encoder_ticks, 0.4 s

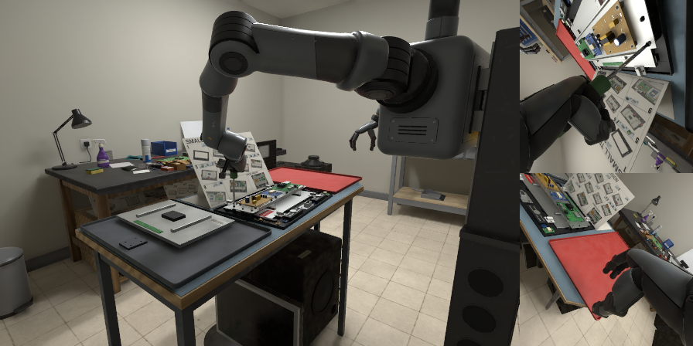R joints -36 104 4 83 -28 45 104, 469 -516 184, 0 0 -100, 84 54 0, 63, tips 16 7 123, 27 86 125, 6 86 125, -16 86 121. L joints 85 74 -113 94 -107 -13 104, 657 194 169, 97 0 -23, 9 92 38, 0, tips 23 -35 94, 25 -41 68, 6 -39 65, -13 -36 59. Torso joints 736. Base. Camera -164 803 370, 70 -68 -22, -70 -72 -1
1644,3234,2092,2998,1730,2556,3228,63,16,7,123,27,86,125,6,86,125,-16,86,121,3021,2887,767,3123,835,1903,3232,0,23,-35,94,25,-41,68,6,-39,65,-13,-36,59,736,0,0,2048

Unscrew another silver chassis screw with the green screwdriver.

1645,3235,2091,2997,1732,2556,3226,62,17,8,123,27,85,125,6,87,125,-16,86,121,2942,2900,770,3190,1437,1815,2641,0,23,-36,94,24,-41,66,6,-40,59,-13,-37,58,736,0,0,2048
